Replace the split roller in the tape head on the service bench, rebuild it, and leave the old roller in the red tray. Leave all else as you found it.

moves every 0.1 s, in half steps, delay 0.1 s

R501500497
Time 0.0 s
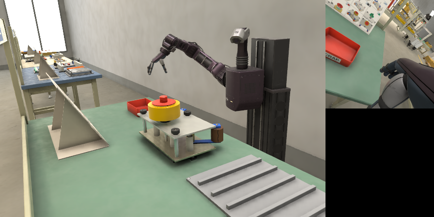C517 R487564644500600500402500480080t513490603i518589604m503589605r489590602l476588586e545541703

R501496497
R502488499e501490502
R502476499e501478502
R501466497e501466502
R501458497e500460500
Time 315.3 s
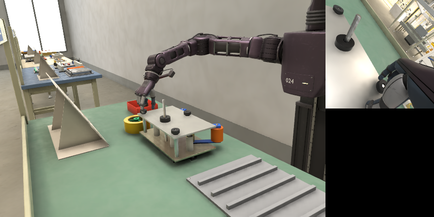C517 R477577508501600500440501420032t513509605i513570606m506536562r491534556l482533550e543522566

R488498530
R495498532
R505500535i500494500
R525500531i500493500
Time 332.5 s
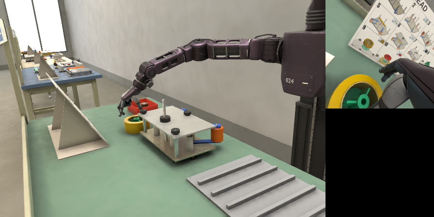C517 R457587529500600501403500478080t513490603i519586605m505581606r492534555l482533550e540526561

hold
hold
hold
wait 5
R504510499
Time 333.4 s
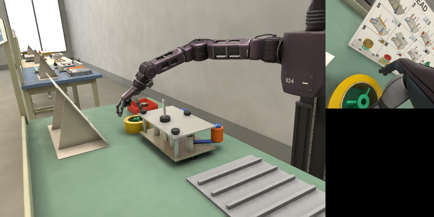C517 R457587529500600501403500478080t513490603i519586605m505590605r492534555l482533550e540526561

R506522498498500501500
R506532498
R504536499
R504534499e494508490
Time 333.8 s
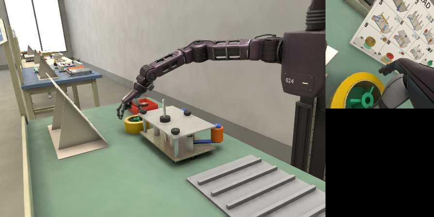C517 R458592529500600500403500478080t513490603i519586605m505590605r492534555l482533550e539529560

R504526499e497510493
R502512499e499508496
hold
hold
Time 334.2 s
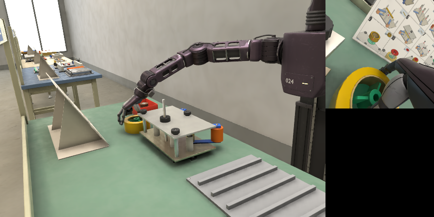C517 R457597529500600500403500478080t513490603i519586605m505590605r492534555l482533550e539531559

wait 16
R504500499t500510501i501497500m500495500
Ri501497500
R504500499i500502500m500495500
Rt500506500i500505499m500495500
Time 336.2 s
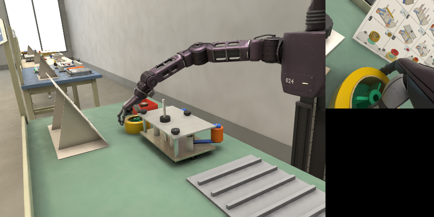C517 R457597529500600500403500478073t513498604i520582607m505585605r492534555l482533550e539531559

Rt500501500m500495500
Rm500495500
Rm500495500
Rm500495500
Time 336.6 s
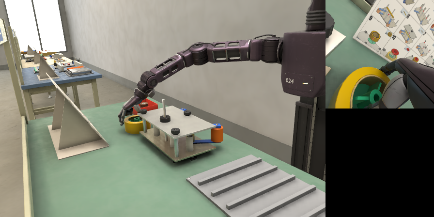C517 R458597529500600500403500478072t513499604i520587605m505580605r492534555l482533550e539531559

Rm500495500
Rt500503500i500499500m500499500
Rt500517501i500492502m500494500r500500499l500500499
Rt502537496i499482503m500484498r500500498l500500498
Rt504553485i498473502m500474494r500500497
Rt504555481i498474500m500469491l500500498
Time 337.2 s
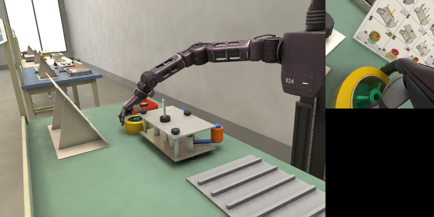C517 R458597529500600500403500478063t513503605i520580607m505577605r492534554l482533549e539531559

R502494499t505555479i498474499m499467490r500500498l501500498
R501488497r500500498
R501476497r500500498l501500498
R504462499500498500500m501468491r500500498l500500498
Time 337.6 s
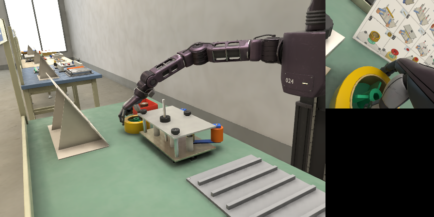C517 R457596529500600500403500478061t514504605i519578606m503577605r492533551l483533546e539530559

R504440500500496500500t503554480r500500498
R504420499500494500500r500500498l500500498
R507404495500492500500t502555479r500501498l500501498
R510394487500492500500e508456510
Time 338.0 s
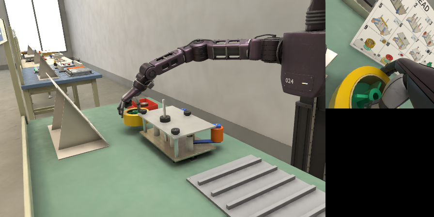C517 R457583529500600500403500475061t514504605i519578607m504577605r492533549l482533544e541524562

R518396476500492500500e509452507
R527402464500490500500t503554479r500501499l500501499
R536412450500490500500
R543422438500492500500
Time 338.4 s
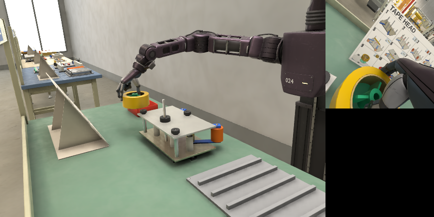C517 R460565524500600500405500469061t513504605i520578606m504577605r492534548l482535543e542517564

R550434429500492500500r499501499
R554444423500492500500
R556454418499490498500e500468483
R559464413499490498500r500501500
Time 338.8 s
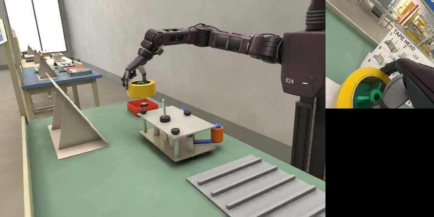C517 R471550508499600500407499463061t511504605i520578607m504577605r491536547l482535542e543509562

R560474412502492499500t506554480
R560482412500492500500
R559492415500492500500
R556498423499492498500e493482466
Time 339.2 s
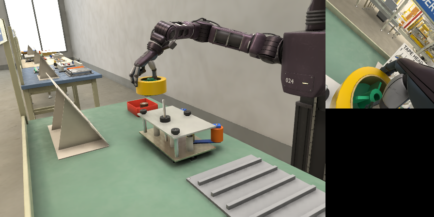C517 R483546490499600500410499457061t512504605i520578607m504577605r491536547l482535542e542505556

R545498438499494498500t505555479
R531498458500496500500
R517498478
hold
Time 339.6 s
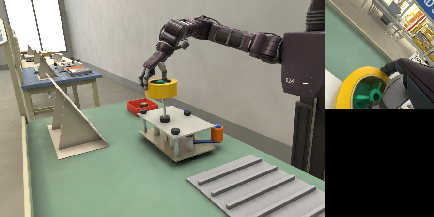C517 R490547479500600500411500454061t512504605i520578607m504577605r491536547l482535542e541503551

hold
hold
hold
hold
hold
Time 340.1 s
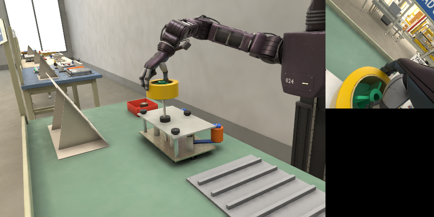C517 R490547478500600500411500454061t512504605i520578607m504577605r491536547l482535542e541503551

hold
Rt506554479
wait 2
R506498498501500497500
R508502499500500494500
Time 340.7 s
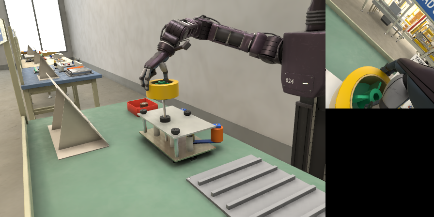C517 R490547479500600500411500454061t513504605i520578607m504577605r491536547l482535542e541503551

R506504500500500494500
R504504500
R504506499
R504508499t504554480
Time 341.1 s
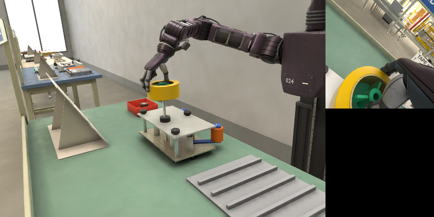C517 R491548479503600500411503454061t514504605i520578606m504577605r491536547l482535542e540503551

R504508499
R504508499
R504506500
R504506499
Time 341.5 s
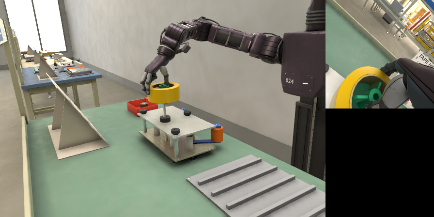C517 R491551478503600500411503454061t513504605i520578607m504577605r491536547l482535542e540505551

R504504499
hold
hold
hold
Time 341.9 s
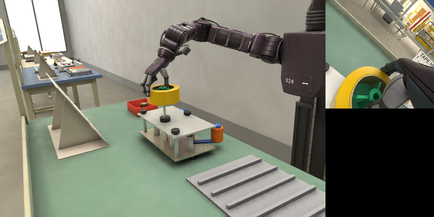C517 R491552479503600500411503454061t513504605i520578606m504577605r491536547l482535542e540505551

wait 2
R504500499
R504512499
R502526499
R502536499
R504542499
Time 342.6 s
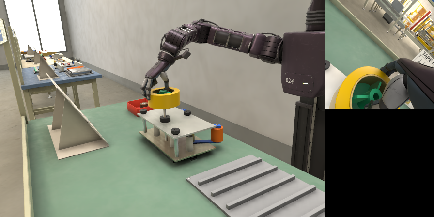C517 R491557479503600500411503454061t513504605i520578607m504577605r491536547l482535542e539507551

R504540499t504554479
R504534499e497508499
R504526499
R504518499t505554480
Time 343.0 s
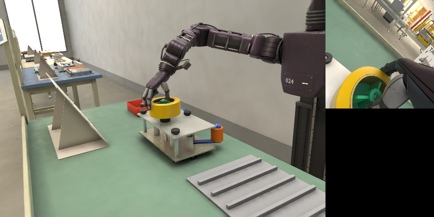C517 R491565478503600500411503454061t512504605i520578607m504577605r491536547l482535542e538510551

Rt505554480
hold
R502500499
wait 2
Ri497476500
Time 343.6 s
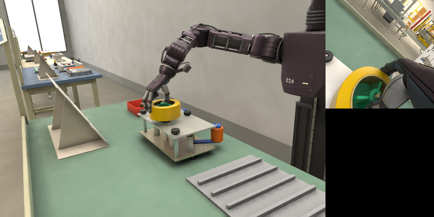C517 R491566478503600500411502454061t512504605i520578607m504577605r491536547l482535542e538511551

Rm501467492
hold
hold
Ri497475499m500467491
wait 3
Rt506554480
hold
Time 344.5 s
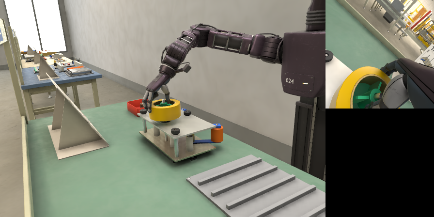C517 R491566479503600500411503454061t512504605i520578606m505577605r491536547l482535542e538511551

hold
hold
R504500499
hold
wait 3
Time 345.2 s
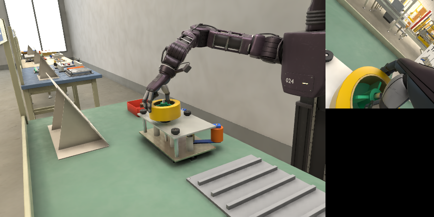C517 R491566479503600500412502453062t513504605i520579606m505577605r491536547l482535542e538511551

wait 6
Rt506554480
hold
hold
Rt505545487i498480500m500473494
R502498499t501518499i499492501m500489500
R502496499t500499500i500501500m500501500
R504492499t500497499i500503500m500503500
R504480499t500496499i500504500m500505500
R504460499500498500500t500483497i500507499m501512500r500500501l500499501
R503436503t500482497i500506499m501510500r500498505l500498504
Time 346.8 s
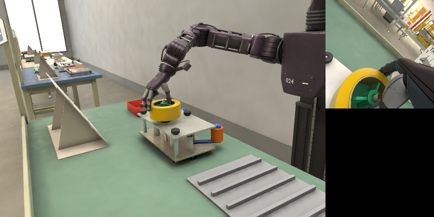C517 R491564478503600500412503453070t512499604i520583606m505582606r491536547l482535542e538510551

R502420512501496502500t500490498m501506499r500499504l500499503
R504428544501494502500t501500500i500503499r500498506l501499505
R507448574500492500500t500504502r500499504e530490566
R507482596500494500500r500499504l501499503
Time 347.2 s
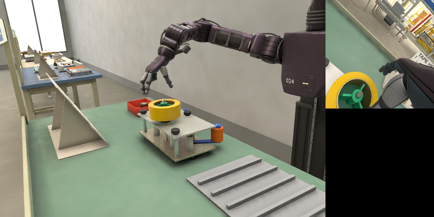C517 R492549487502600500414502450080t513487602i520589604m506590605r492534554l482533548e543505559

R507512600500494500500t500502501
R507538596500494500500l500500501
R507552590501494502500l500500501
R505562586503494501500
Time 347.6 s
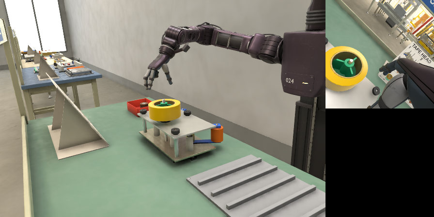C517 R493553505502600499416501446080t513489603i520589604m506590605r492534555l482533549e548511572

R505564586502494499500
R505564586500494500500
R507564585500494500500
R507570579501494502500
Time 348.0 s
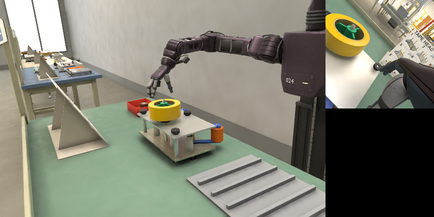C517 R494568525501600500418501442080t513489603i520589604m506590605r492534556l482533550e559523587

R505576569501494502500
R503584552500494500500
R502584533500496500500
R502572516501496502500
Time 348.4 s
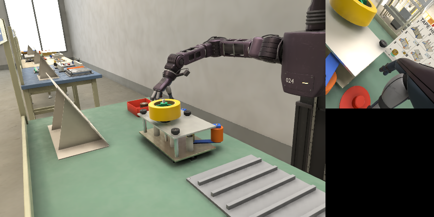C517 R494585537501600500421500439080t513489603i520589604m506590605r492534556l482533550e564528591

R501552504
R502526499
hold
hold
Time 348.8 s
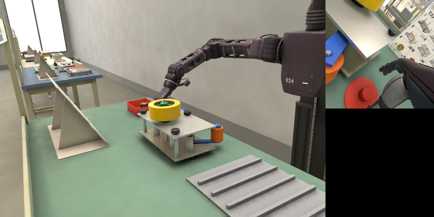C517 R494593538500600500422500438080t513489603i520589604m506590605r492534556l482533550e564529590

hold
hold
hold
R500498496
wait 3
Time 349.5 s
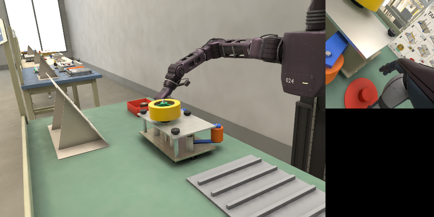C517 R494592538500600500421500438080t513489603i520589604m506590605r492534556l482533550e564529590

R502512499t500512501i500488501m500487500
R503526501
R503536501t500513500i500488500m500487500
R502538499t500504500i500499500m500499500
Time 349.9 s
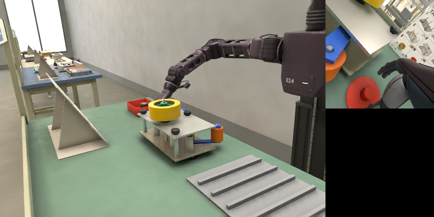C517 R494597538500600500421500438063t513501604i520577605m506577605r492534556l482533550e563530590

R502534499t500511500i500495500m500495500r500500498l500501499
R501526497t500501500i500498500m500498500r500501500l500501500
R502516499r500500501l500500501
Rr500500501
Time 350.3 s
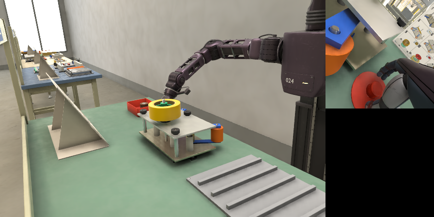C517 R494603538500600500421500438055t513506604i520574605m506574605r492534555l482533550e561530588

hold
hold
Rt500506500i500495500m500495500
hold
Rt500506500i500495500m500495500
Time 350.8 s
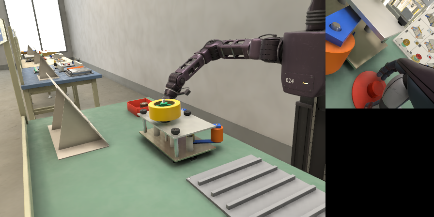C517 R494603538500600500421500438049t513508604i520570605m506571605r492534556l482533551e561530588

Rt500505500i500495500m500495500
Rt500504500i500495500m500495500
Rt500504500i500495500m500495500
Rt500504500i500495500m500495500
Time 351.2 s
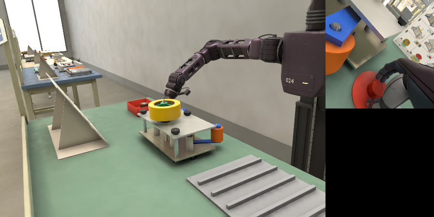C517 R494603538500600500421500438039t513513604i520564605m506565605r492534556l482533551e561530588

Rt500504500i500495500m500495500
Rt500504500i500495500m500495500
Rt500504500i500495500m500495500
Rt500504500i500495500m500495500
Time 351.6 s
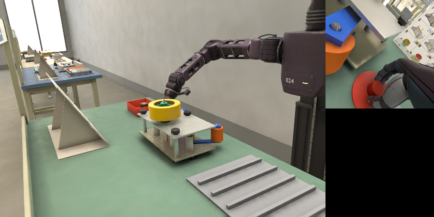C517 R494603538500600500421500438029t513517604i520559605m506560605r492534556l482533551e561530588

Rt500504500i500495500m500495500
Rt500504500i500494500m500495500
Rt500501500i500499500m500499500
Rt501513497i499494498m499495498r500500499l500500498
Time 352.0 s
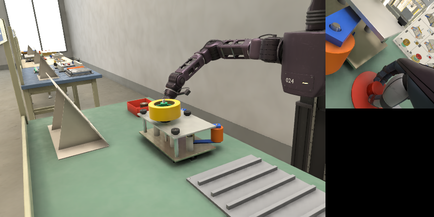C517 R494603538500600500421500438023t513519605i520555606m506555606r492534556l482533551e561530588

Rt502526491i498488495m499490495r500500497
Rt504534486i498483494m499485493l501500498
Rt504532486l501501498
R501492497t504532486i497482493m500484493r500500498
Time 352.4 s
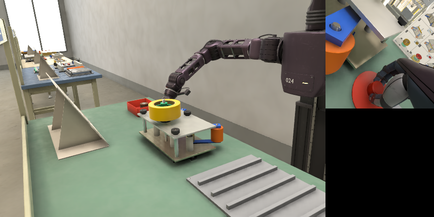C517 R494603538500600500421500438019t513522604i521554605m505554605r492534553l482533548e561530588

R501480497r500500498l500500498
R501460497r500500498l500500498
R501438497
R502416499500498500500r500500498l500500498
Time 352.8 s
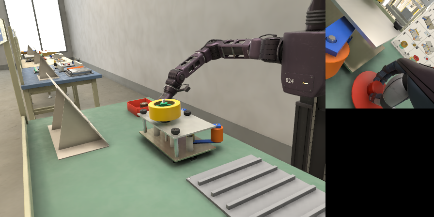C517 R494597538500600500421500438020t513522604i521554605m507555605r492534551l482533546e562530589

R502398499
R502388495500496500500
R501388487r500501498l500501498
R502394467501496497500
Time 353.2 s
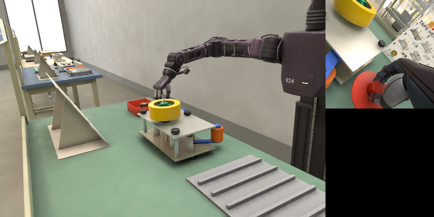C517 R494573538500600500423500436020t513522604i521554605m507555605r492534549l482534544e566528592

R503404441
R503426419500496500500
R503448402r500501499l500501500e456462457
R504462393500498500500
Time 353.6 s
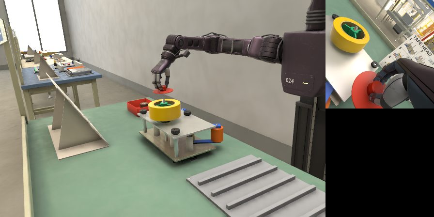C517 R495557522500600500424500435020t513522604i521554605m507555605r492535548l482535543e558522585

R504468389500498500500
R505474386500496500500
R505474386
R504476389
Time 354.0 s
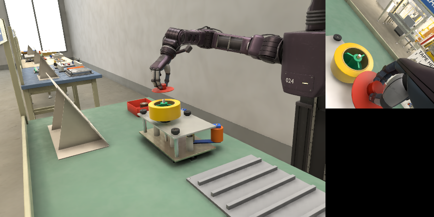C517 R495551499501600500426501433020t513522604i521554605m507555605r492535547l482535543e547514571

R504478393498498501500e464466424
R505492412498496501500
R506514448
R505524479
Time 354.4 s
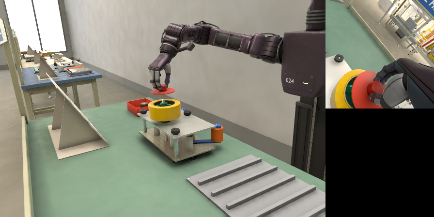C517 R495551481501600500427501432020t513522604i521554605m507555605r492535547l482535543e541510558

R502514495
Rt505532486r499501500
hold
hold
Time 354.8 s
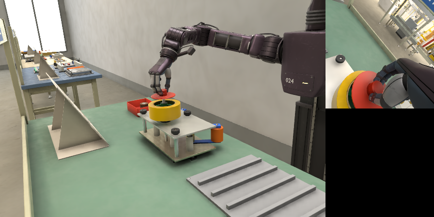C517 R495553481501600500427500432020t514522604i521554605m507554605r491536547l482535543e541510558

hold
hold
R504498500
hold
hold
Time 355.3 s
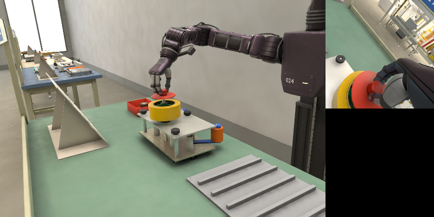C517 R495553481501600500427500432020t514522604i521554605m507554605r491536547l482535543e541510558

hold
R502500499503500501500
R502504499504498505500
R501508497
R502508499
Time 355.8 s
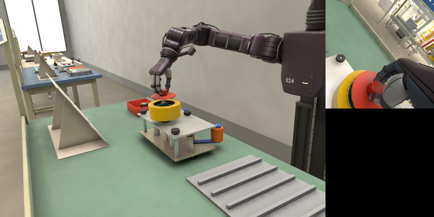C517 R495553481499600501427500431020t514522604i520554605m507554605r491536547l482535543e541511558

R502508499
R504508499
R504508499
R504508499
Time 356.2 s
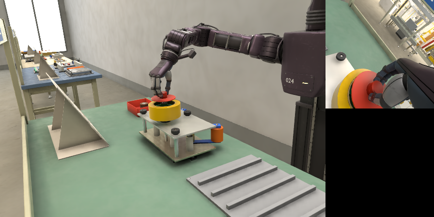C517 R495555481499600501427500431020t514522604i520554605m507554605r491536547l482535543e541511558

R502510499
R502510499
R502510499
R504508499
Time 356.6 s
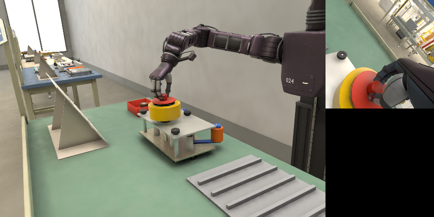C517 R495558481499600501427500431020t514522604i521554605m507554605r491536547l482535543e540512558

R504508499
R502508499
R502508499
hold
